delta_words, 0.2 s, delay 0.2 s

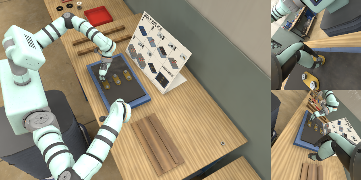R -73 888 466, 0 100 0, -3 0 100, 17, tips 13 19 105, 13 60 105, 5 36 62. L -181 976 727, 1 100 0, 23 0 97, 5, tips 13 -27 104, 13 -52 106, 6 -38 53. Base. Camera 1887, 0 83 55, 100 0 0

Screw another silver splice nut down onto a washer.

R right 0 tipaway 0 open 1t500500500i500500500m500500500 L down 2 away 2 tipaway 0 open 3t500503500i500497500m500500500 B500500500
